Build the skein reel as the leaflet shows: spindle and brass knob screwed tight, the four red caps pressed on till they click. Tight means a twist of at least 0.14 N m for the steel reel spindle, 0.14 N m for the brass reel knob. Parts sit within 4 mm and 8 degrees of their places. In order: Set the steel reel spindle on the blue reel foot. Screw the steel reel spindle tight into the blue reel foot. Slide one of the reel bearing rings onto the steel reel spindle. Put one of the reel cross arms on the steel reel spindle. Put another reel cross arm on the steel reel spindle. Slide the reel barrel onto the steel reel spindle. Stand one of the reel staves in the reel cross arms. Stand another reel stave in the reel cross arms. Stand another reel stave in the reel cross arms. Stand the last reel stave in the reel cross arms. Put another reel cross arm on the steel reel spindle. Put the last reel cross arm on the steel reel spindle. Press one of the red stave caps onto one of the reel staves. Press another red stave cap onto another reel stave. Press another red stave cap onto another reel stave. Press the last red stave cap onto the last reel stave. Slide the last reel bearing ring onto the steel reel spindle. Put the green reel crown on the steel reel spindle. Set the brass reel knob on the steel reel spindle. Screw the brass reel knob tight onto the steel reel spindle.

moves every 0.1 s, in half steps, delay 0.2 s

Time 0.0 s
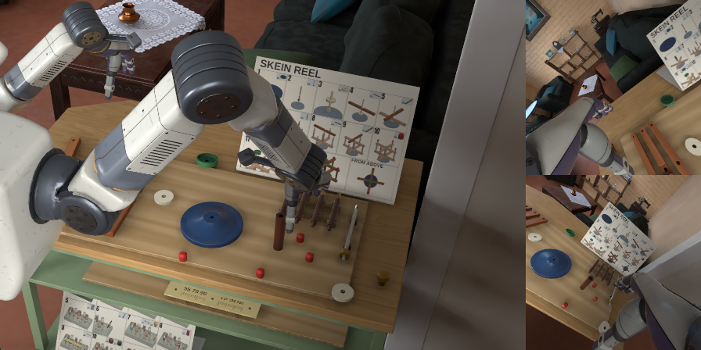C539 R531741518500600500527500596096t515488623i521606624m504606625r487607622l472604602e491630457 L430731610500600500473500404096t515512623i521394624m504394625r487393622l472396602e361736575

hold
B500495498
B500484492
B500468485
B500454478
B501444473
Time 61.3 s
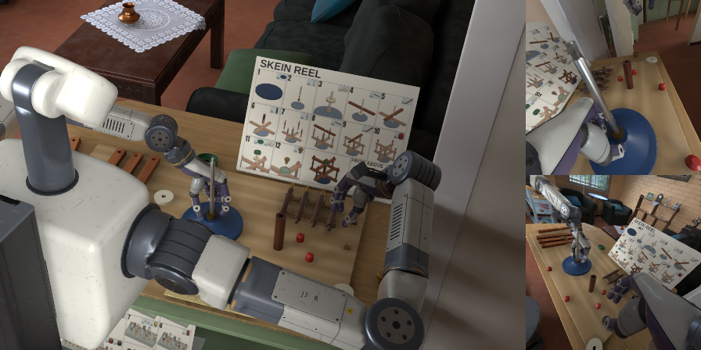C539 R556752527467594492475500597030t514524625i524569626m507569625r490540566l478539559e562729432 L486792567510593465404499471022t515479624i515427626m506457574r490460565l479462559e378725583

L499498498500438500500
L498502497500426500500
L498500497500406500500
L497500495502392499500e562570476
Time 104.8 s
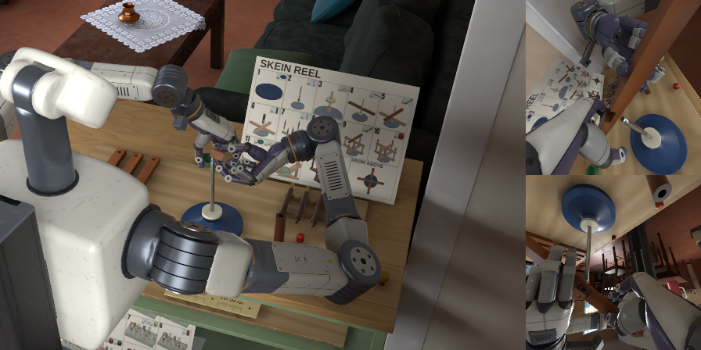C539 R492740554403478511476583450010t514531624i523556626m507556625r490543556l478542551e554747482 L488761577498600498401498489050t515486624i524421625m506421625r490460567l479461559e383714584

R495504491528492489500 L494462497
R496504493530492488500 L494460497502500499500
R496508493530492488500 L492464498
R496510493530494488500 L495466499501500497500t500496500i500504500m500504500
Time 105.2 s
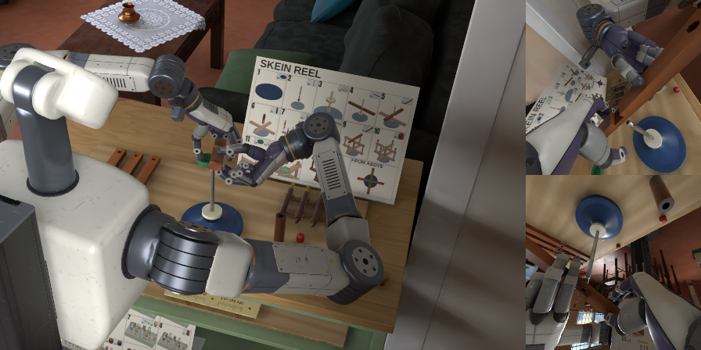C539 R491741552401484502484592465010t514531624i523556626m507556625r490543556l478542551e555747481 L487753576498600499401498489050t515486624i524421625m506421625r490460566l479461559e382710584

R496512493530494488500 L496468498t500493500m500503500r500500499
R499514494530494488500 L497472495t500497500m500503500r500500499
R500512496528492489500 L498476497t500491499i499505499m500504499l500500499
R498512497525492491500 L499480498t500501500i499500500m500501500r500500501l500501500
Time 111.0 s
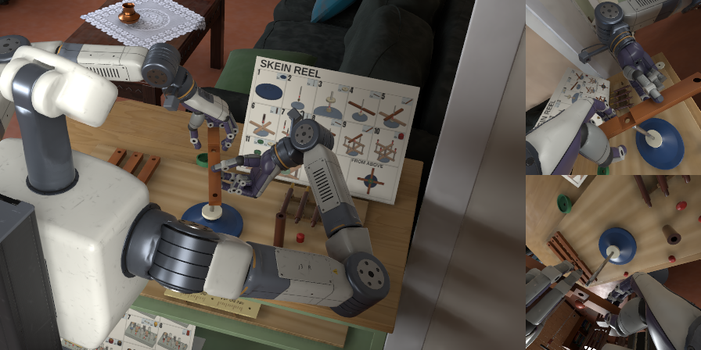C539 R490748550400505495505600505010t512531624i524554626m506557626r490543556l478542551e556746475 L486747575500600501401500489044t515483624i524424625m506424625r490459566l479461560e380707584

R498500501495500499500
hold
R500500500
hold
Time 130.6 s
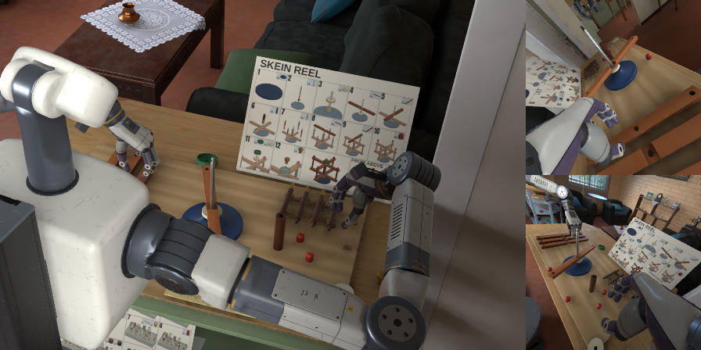C539 R555752526466594492475500597036t515521624i524572625m507572625r490540566l479539559e562727431 L439787598499600499403500526033t515477624i523429625m506429626r490460566l479461560e343729574

L501540502
L500538500
L500530500
L501520497
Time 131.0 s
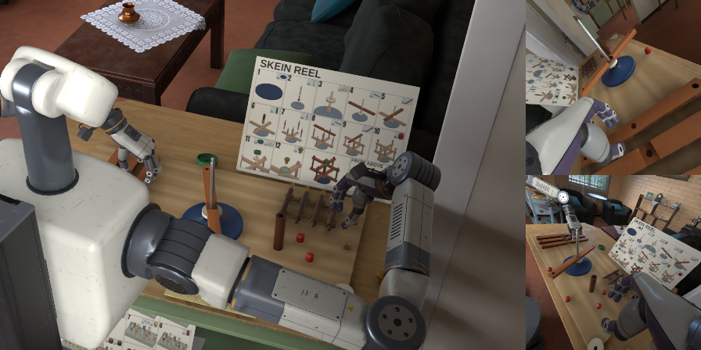C539 R555752526466594492475500597036t515521624i524572625m507572625r490540566l479539559e562727431 L439795599500600500403500526033t515477624i523429625m506429626r490460566l479461560e345731574

L500508500
hold
Lt500495500i500505500m500506500
hold
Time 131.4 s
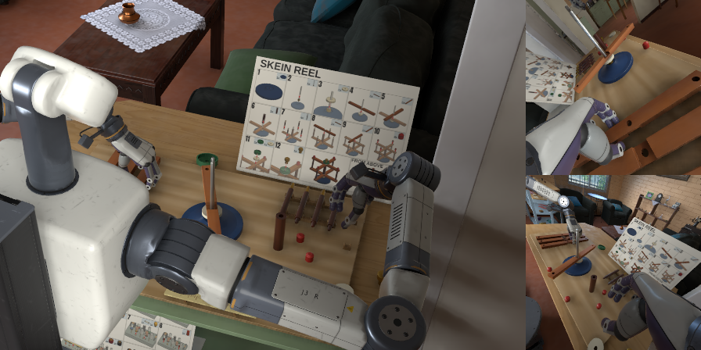C539 R555752526466594492475500597036t515521624i524572625m507572625r490540566l479539559e562727431 L439798599500600500403500526033t515477624i523429625m506429626r490460566l479461560e345733574

Lt500495500i500505500m500506500
Lt500496500i500505500
Lt500499500i500501500m500502499
Lt501488497i499505498m500507497r500500498l500500499
Lt502477492i499510496m499512495r500500497l500500497
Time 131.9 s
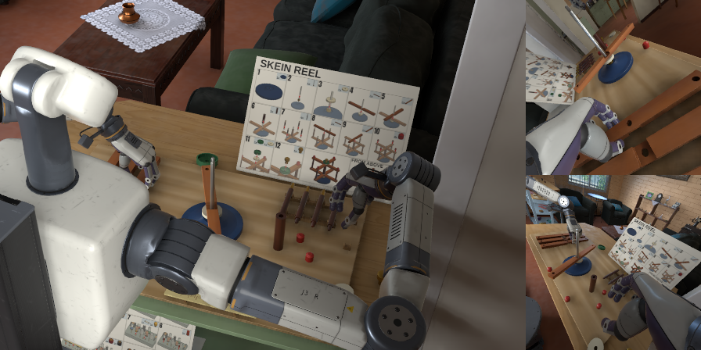C539 R555752526466594492475500597036t515521624i524572625m507572625r490540566l479539559e562727431 L439798598500600500403500526024t515473625i524435626m506434626r490460566l479461560e345733574

Lt503469487i498514495m499515493l501500497
Lt503471488r500500497
Lt503471488i498515495m499516493r500500497l501499498
Lt503471489l500500498
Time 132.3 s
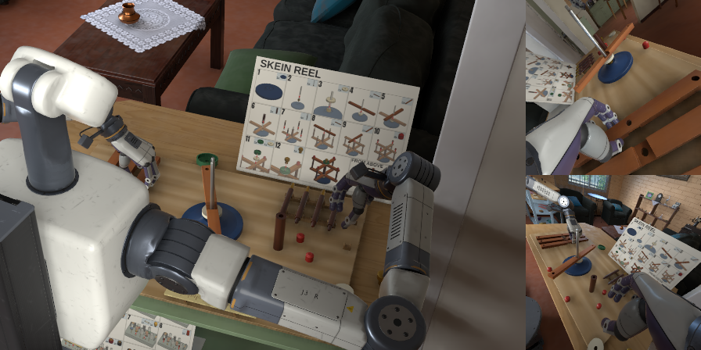C539 R555752526466594492475500597036t515521624i524572625m507572625r490540566l479539559e562727431 L439798599500600500403500526020t515470624i523435625m506435625r490460563l479461557e345733574

Lr500500497l500500498
L501492502l500500498
L504478502r500499497l500499498
L511468507500504500500
L523464512501512502500r500499498l500499498
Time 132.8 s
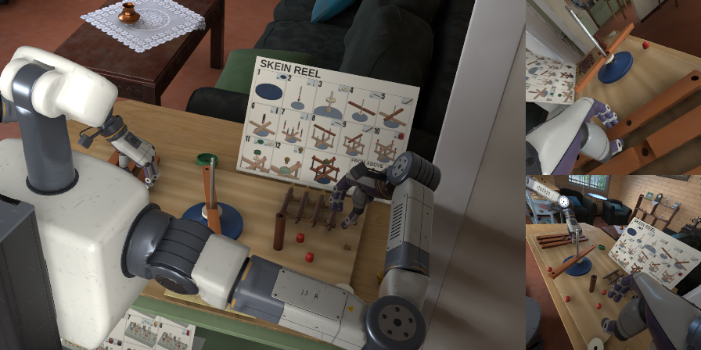C539 R555752526466594492475500597036t515521624i524572625m507572625r490540566l479539559e562727431 L439798599500600500403500526020t515471624i523435625m506436625r490460559l479460554e345732574

L542456517499520503500
L558442522499530503500
L570430518498536501500r499499499l500499499e592472533
L573426507498540501500
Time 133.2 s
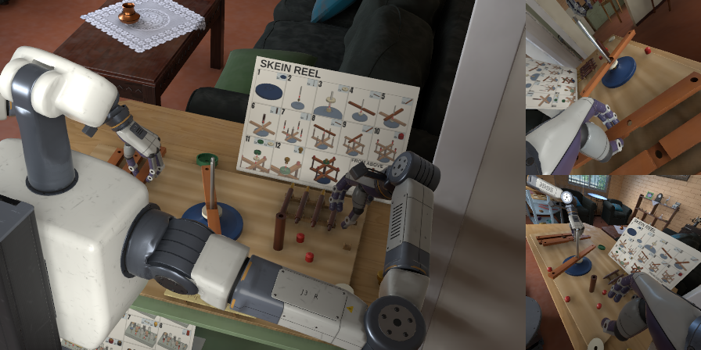C539 R555752526467594492475500597036t515521624i524572625m507572625r490540566l479539559e562727431 L445790601499600500406499535020t515471624i523435625m506436625r490459557l478459552e354730578

L574424492499540503500
L577422482498540501500r500498499
L578420472498540501500
L574422465498540501500
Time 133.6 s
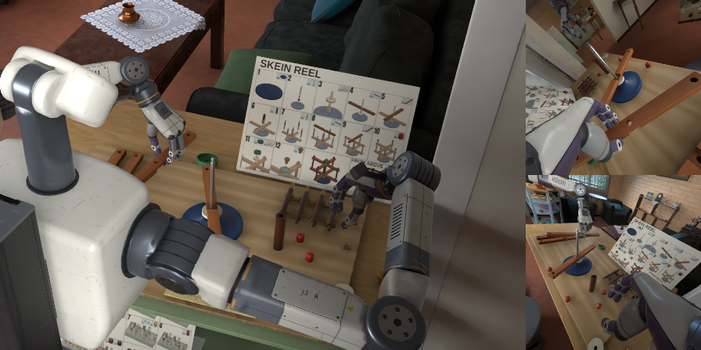C539 R555752526467594491475500597036t515521624i524572625m507572625r490540566l479539559e562727431 L459775602498600499419498559020t515471624i523435625m506436625r490458556l478458551e374724583

L572424457498540501500
L568426450500540500500e595456492
L569430443500540500500e591454485
L566434435500540500500
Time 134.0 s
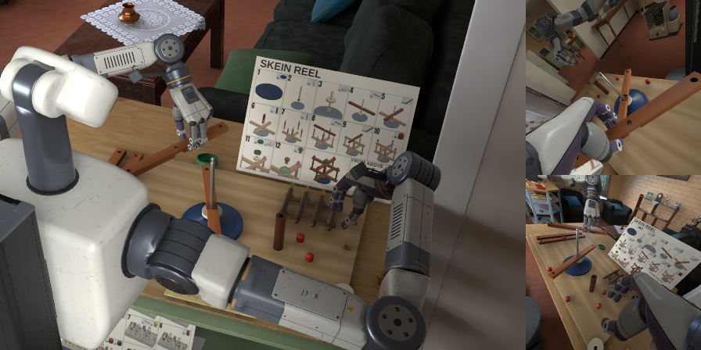C539 R555752526467594491475500597036t515521624i524572625m507572625r490540566l479539559e562727431 L474760595497600499439499579020t515471624i523435625m506436625r490457556l478458551e393717583

L562442428499540498500
L560444420501540497500
L552456422501538497500
L541474431502536499500
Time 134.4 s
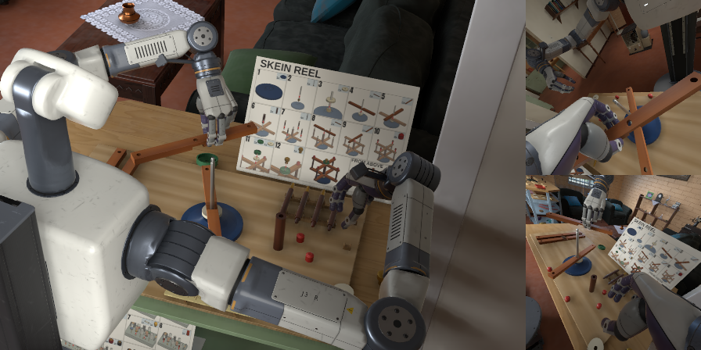C539 R555752526466594492475500597036t515521624i524572625m507572625r490540566l479539559e562727431 L487747581498600499463500593020t515471624i523435625m506436625r490457556l478458551e410710578

L529492449500528500500e544490477
L518510467500516500500e523498487
L507514484499506498500
L501510493
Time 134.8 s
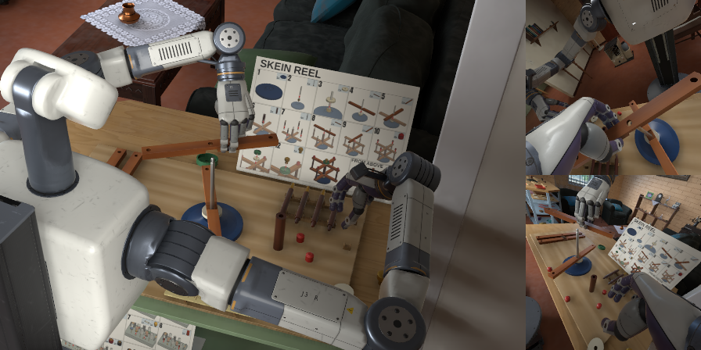C539 R555752526466594492475500597036t515521624i524572625m507572625r490540566l479539559e562727431 L495742569499600501484499599020t515471624i523435625m506436625r490457556l478458551e419708573

hold
hold
hold
L500502500500502504500
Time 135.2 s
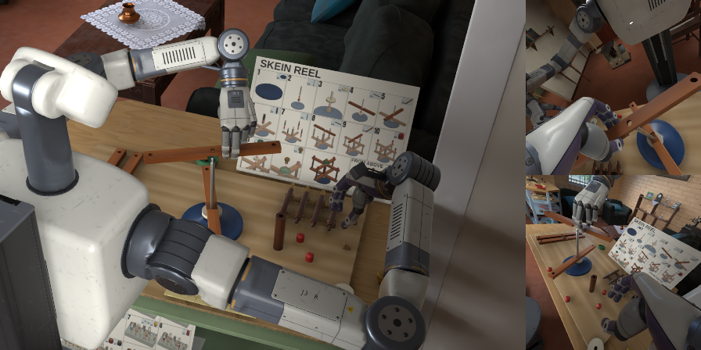C539 R555752526466594492475500597036t515521624i524572625m507572625r490540566l479539559e562727431 L495744567500600500486500599020t515471624i523435625m506436625r490457556l478458551e419709574

L500506500500502509500e516488491
L502512499499502507500
L502514499e501492497
L500518500e496496500
L498514501e497494502
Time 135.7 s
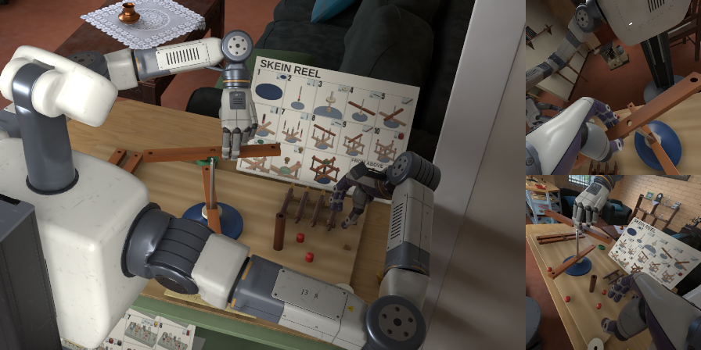C539 R555752526466594492475500597036t515521624i524572625m507572625r490540566l479539559e562727431 L496746567496600500487499599020t515471624i523435625m506436625r490457556l478458551e421707572

L498514501e497498502
L500514500e498494501
L500516500
L500514500
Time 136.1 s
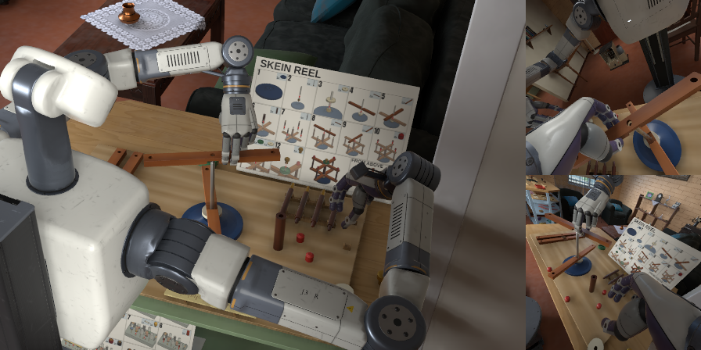C539 R555752526466594492475500597036t515521624i524572625m507572625r490540566l479539559e562726430 L495749567496600500487499599020t515471624i523435625m506436625r490457556l478458551e421706573

hold
hold
L499500498
hold
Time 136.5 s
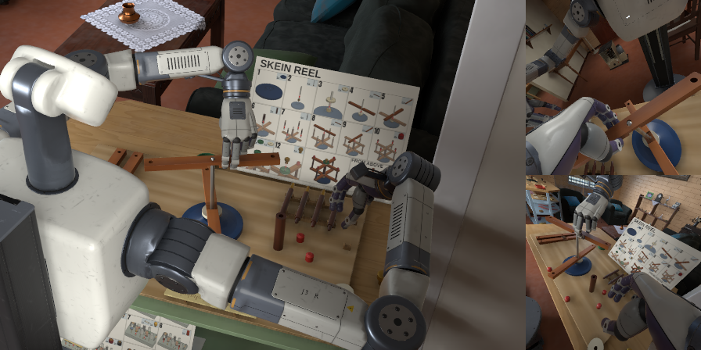C539 R555752527466594492475500597036t515521624i524572625m507572625r490540566l479539559e562726430 L495751567496600500487499599020t515471624i523435625m506436625r490457556l478458551e420707573

L500500500
L501510502
L503526501
L502544499t502471488m500515494
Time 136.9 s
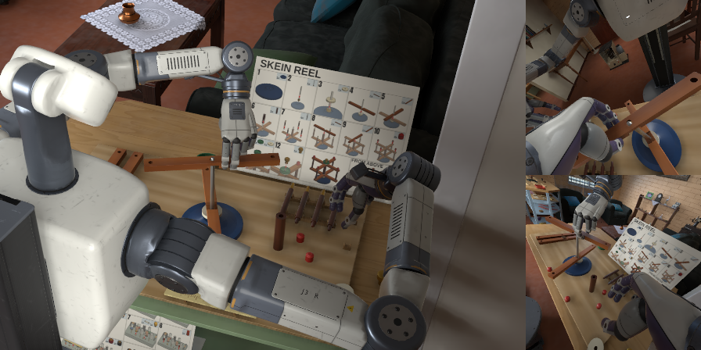C539 R555752526466594492475500597036t515521624i524572625m507572625r490540566l479539559e562726430 L495751567496600500487499599020t515471624i523435625m506436625r490457556l478458551e420707573

L500554500
L500556500
L500558500
L499558498e504526500
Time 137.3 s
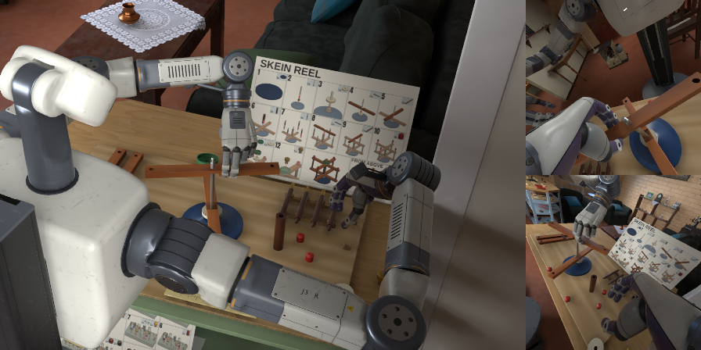C539 R555752526466594492475500597036t515521624i524572625m507572625r490540566l479539559e562726430 L496760567496600500487500599020t514471624i523436625m507435625r490457556l478458551e421713573

L499560498e499526498
L499556498e503526498
L500554500e507526496
L500544500
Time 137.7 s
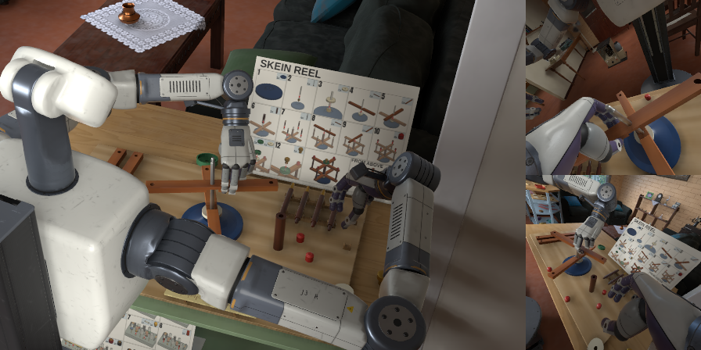C539 R555752526466594492475500597036t515521624i524572625m507572625r490540566l479539559e562727431 L495772567496600500487499599020t514470624i523436625m507435625r490457556l478458551e421719572

L500534500
L500520500
hold
hold
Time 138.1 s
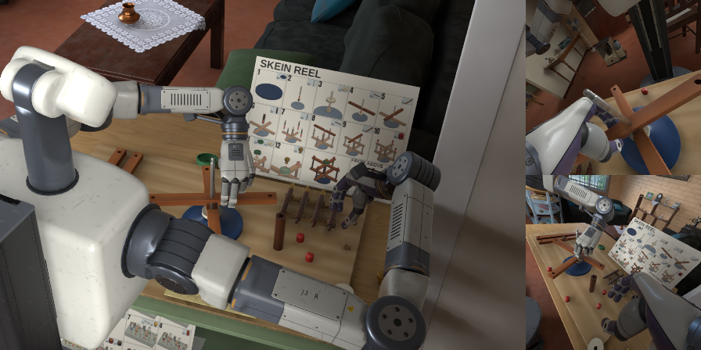C539 R555752526466594492475500597036t515521624i524572625m507572625r490540566l479539559e562727431 L495780567496600500487499599020t514470624i523436625m507435625r490457556l478458551e421722572

hold
L498502501497496499500
L499504503495492499500
L499506503
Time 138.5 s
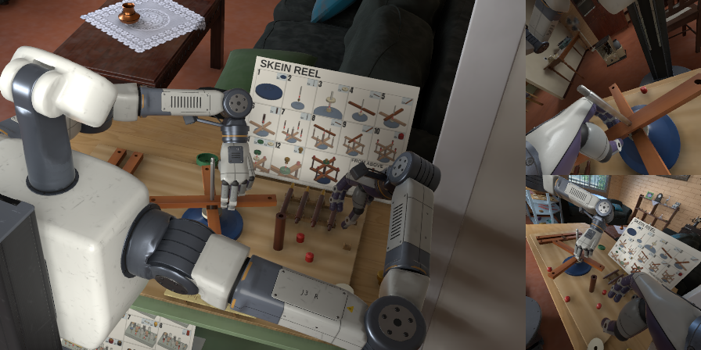C539 R555752526466594492475500597036t515521624i524572625m507572625r490540566l479539559e562727431 L495781567496600500486500599020t514470624i523436625m507435625r490457556l478458551e421723572

L502502503t504471488
L501502502500498500500
L500502500
hold
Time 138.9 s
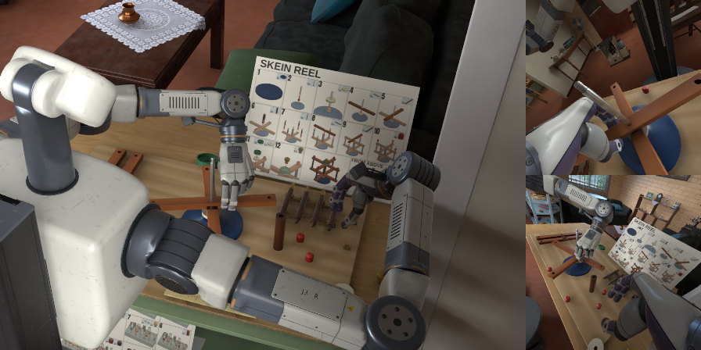C539 R555752526466594492475500597036t515521624i524572625m507572625r490540566l479539559e562727431 L496782568497600497483502599020t514470624i523436625m507435625r490457556l478458551e420724572

L499502498
L500504500
L500506500
L500506500
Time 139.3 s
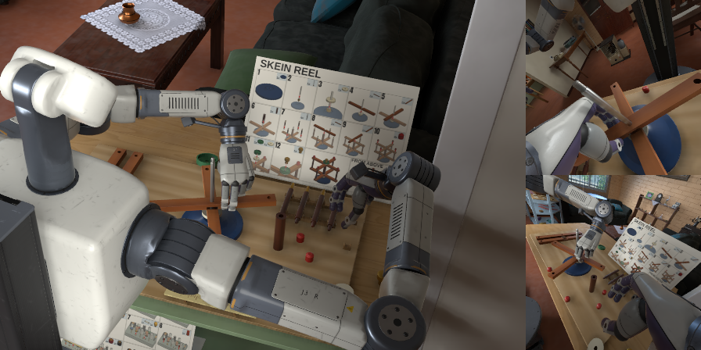C539 R555752526466594492475500597036t515521624i524572625m507572625r490540566l479539559e562727431 L495782568497600497483502599020t515470624i523436625m507435625r490457556l478458551e420724572

L500506500501500497500
hold
L503500501
L501500502
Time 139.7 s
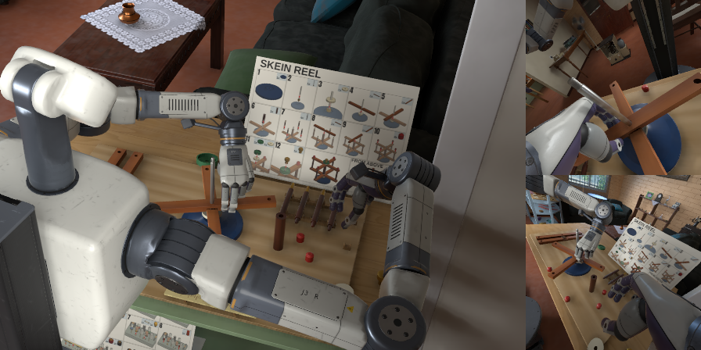C539 R555752526466594492475500597036t515521624i524572625m507572625r490540566l479539559e562727431 L495784568498600498483502598020t515470624i523436625m507435625r490457556l478458551e420725572

L498500501
L496500500
L496500498
L500500496
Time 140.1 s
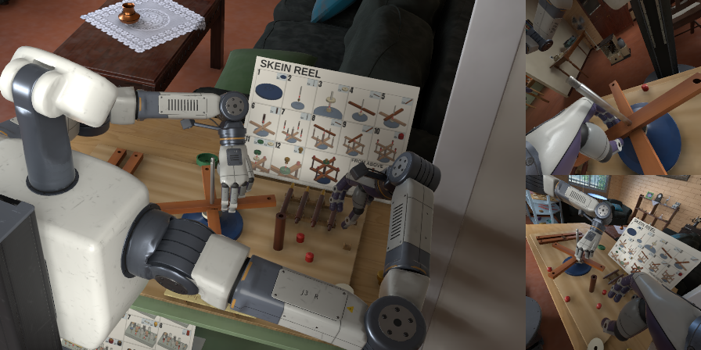C539 R555752526466594492475500597036t515521624i524572625m507572625r490540566l479539559e562727431 L495784568498600498483502599020t515470624i523436625m507435625r490457556l478458551e419725572

hold
L502500499
Lt505471488m498516493
L501500502
